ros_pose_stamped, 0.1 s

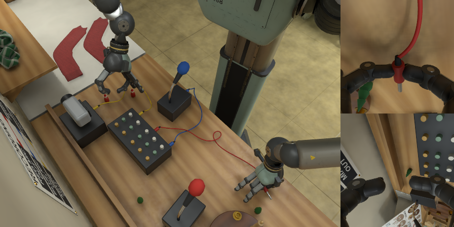R 439 -235 272, 53 15 -83, -83 28 -48, 27, tips 0 -23 129, 23 100 131, 0 21 131, -23 103 129. L 301 345 26, 16 17 -97, -80 60 -2, 7, tips 0 15 128, 23 -95 136, 0 -10 129, -23 -79 145. Base. Camera 737 265 1004, -41 -34 -85, -63 78 -1
right_pose: {position: {x: 0.4393, y: -0.2346, z: 0.2721}, orientation: {x: -0.591, y: 0.753, z: -0.109, w: 0.268}}
right_gripper: {position: 0.0265}
right_thumb: {thumb_x: 0.0000, thumb_y: -0.0229, thumb_z: 0.1288}
right_index: {index_x: 0.0230, index_y: 0.1002, index_z: 0.1314}
right_middle: {middle_x: 0.0000, middle_y: 0.0213, middle_z: 0.1306}
right_ring: {ring_x: -0.0230, ring_y: 0.1025, ring_z: 0.1292}
left_pose: {position: {x: 0.3013, y: 0.3453, z: 0.0256}, orientation: {x: -0.444, y: 0.888, z: 0.042, w: 0.110}}
left_gripper: {position: 0.0068}
left_thumb: {thumb_x: 0.0000, thumb_y: 0.0145, thumb_z: 0.1280}
left_index: {index_x: 0.0230, index_y: -0.0950, index_z: 0.1356}
left_middle: {middle_x: 0.0000, middle_y: -0.0100, middle_z: 0.1286}
left_ring: {ring_x: -0.0230, ring_y: -0.0793, ring_z: 0.1447}
base: {forward: 0.0000, left: 0.0000, turn_left: 0.000}

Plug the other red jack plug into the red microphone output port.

right_pose: {position: {x: 0.4393, y: -0.2351, z: 0.2721}, orientation: {x: -0.591, y: 0.753, z: -0.109, w: 0.268}}
right_gripper: {position: 0.0266}
right_thumb: {thumb_x: 0.0000, thumb_y: -0.0232, thumb_z: 0.1288}
right_index: {index_x: 0.0230, index_y: 0.1027, index_z: 0.1290}
right_middle: {middle_x: 0.0000, middle_y: 0.0214, middle_z: 0.1306}
right_ring: {ring_x: -0.0230, ring_y: 0.1031, ring_z: 0.1286}
left_pose: {position: {x: 0.3063, y: 0.3190, z: 0.0401}, orientation: {x: -0.391, y: 0.913, z: 0.016, w: 0.114}}
left_gripper: {position: 0.0000}
left_thumb: {thumb_x: 0.0000, thumb_y: 0.0065, thumb_z: 0.1230}
left_index: {index_x: 0.0230, index_y: -0.0890, index_z: 0.1396}
left_middle: {middle_x: 0.0000, middle_y: 0.0020, middle_z: 0.1236}
left_ring: {ring_x: -0.0230, ring_y: -0.0753, ring_z: 0.1467}
